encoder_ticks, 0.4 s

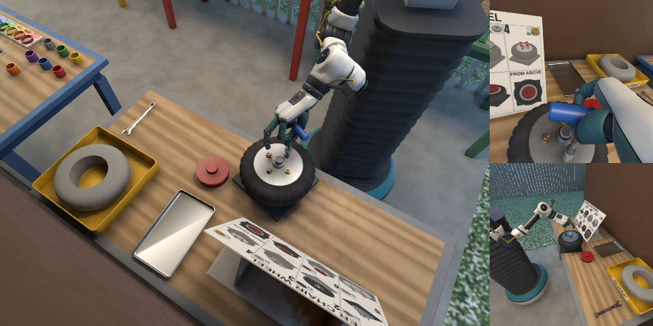R joints 6 15 109 -19 -77 74, 489 -385 214, 43 4 -90, 40 -90 15, 1, tips 20 61 113, 21 47 82, 4 106 126, -5 33 55, -22 38 54. Torso joints 462. Base. Camera 961 -440 887, -51 -7 -86, -13 99 -1
2116,2222,3288,1836,1174,2890,1,20,61,113,21,47,82,4,106,126,-5,33,55,-22,38,54,462,0,0,2048

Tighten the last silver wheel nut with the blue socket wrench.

2166,2152,3225,1687,1109,2981,0,23,80,99,20,44,82,4,106,125,-5,35,55,-21,38,55,462,0,0,2048
